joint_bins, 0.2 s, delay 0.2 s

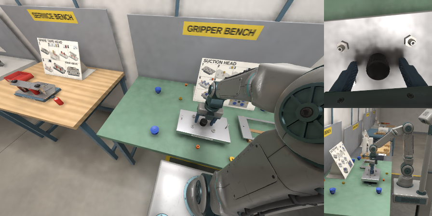R joints -3 0 2 131 0 49 5, 385 28 84, 0 0 -100, 0 -100 0, 72. Torso joints 400. Base. Head 14 49. Camera -1 170 589, 64 16 -75, 25 -97 0

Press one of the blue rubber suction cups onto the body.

127 122 129 117 128 146 130 167 128 128 128 128 128 128
